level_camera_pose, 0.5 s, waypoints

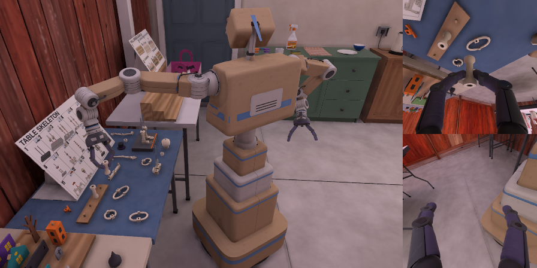R 574 827 1281, -16 51 -85, -91 26 33, 126, tips 0 -74 146, 0 74 147. L -419 715 906, 27 90 -35, 77 2 63, 9, tips 0 13 145, 0 -13 146. Base. Camera 881, 0 53 85, 100 1 0
R644707570484551415409526533126t500500500i500500500 L395679476527590465577502563009t500500500i500500500 B500500500

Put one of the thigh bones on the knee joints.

L405671503540591492516501599000t500488495i500518492
